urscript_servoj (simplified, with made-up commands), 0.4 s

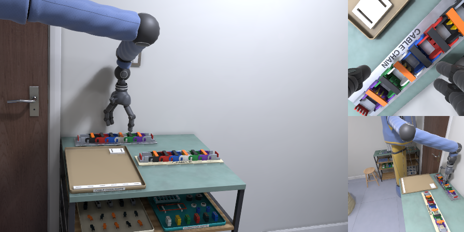R joints 82 35 -105 85 -69 -6 49, 822 -229 99, 1 2 -100, -2 100 1, 103, tips 0 -68 177, 15 57 178, -15 58 178. Torso joints 903. Base. Camera -618 -1371 717, 83 48 -29, 52 -85 10
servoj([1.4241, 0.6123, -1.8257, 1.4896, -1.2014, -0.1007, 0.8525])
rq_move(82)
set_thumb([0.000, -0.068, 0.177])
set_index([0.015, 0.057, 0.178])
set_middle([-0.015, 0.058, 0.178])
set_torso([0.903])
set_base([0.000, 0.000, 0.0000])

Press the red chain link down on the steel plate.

servoj([1.3495, 0.5992, -1.7388, 1.5999, -1.2774, -0.1998, 1.5424])
rq_move(122)
set_thumb([0.000, -0.053, 0.177])
set_index([0.015, 0.047, 0.178])
set_middle([-0.015, 0.048, 0.178])
set_base([0.000, 0.000, -0.0001])
